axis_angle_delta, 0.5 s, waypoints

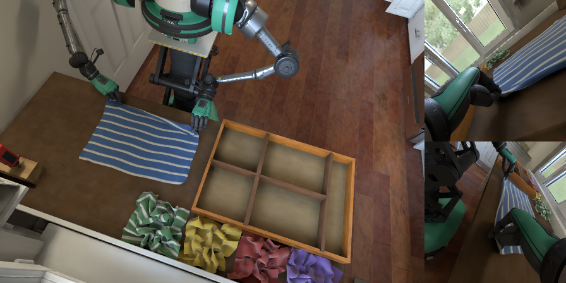R 290 -231 757, 1 8 -100, 17 98 9, 0, tips 12 53 120, 22 41 122, 6 58 126, -10 43 56, -22 42 51. L 326 174 760, 50 0 -87, -87 0 -50, 0, tips 12 -43 123, 22 -49 125, 4 -43 124, -13 -47 122, -28 -49 109. Base. Camera 901 366 1764, -47 -8 -88, -30 95 7

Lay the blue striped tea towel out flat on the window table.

right position: -0.2 0.0 -0.1; rotation: -0.41 0.84 -0.36 0.1; thumb: 0.5 0.6 -0.5; index: 0.0 0.3 0.0; middle: 0.0 -0.6 -0.5; ring: 0.0 -0.1 0.2; little: 0.0 0.0 0.2
left position: -0.1 0.0 -0.1; rotation: 0.90 -0.32 -0.29 0.1; thumb: 0.5 -1.5 -0.7; index: -0.2 0.6 -0.4; middle: 0.0 -0.6 0.0; ring: -0.1 -0.8 0.1; little: -0.2 -0.8 0.2
base: 0.0 0.0 0.0
